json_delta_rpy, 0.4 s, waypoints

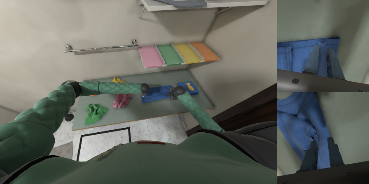R 584 -395 826, 41 0 -91, -91 9 -41, 20. L 675 -131 816, 46 0 -89, 88 -14 45, 16. Base. Head -9 54. Camera 132 -16 1603, 57 -8 -82, -15 -99 0

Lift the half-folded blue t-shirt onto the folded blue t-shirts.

{"right": {"position": {"x": -5.1, "y": 16.7, "z": 11.6}, "rotation": {"roll": 1.6, "pitch": 2.7, "yaw": -3.9}}, "left": {"position": {"x": 1.6, "y": 22.1, "z": 8.8}, "rotation": {"roll": 2.3, "pitch": 5.3, "yaw": -5.5}}, "head": {"pan": -0.1, "tilt": -0.1}}
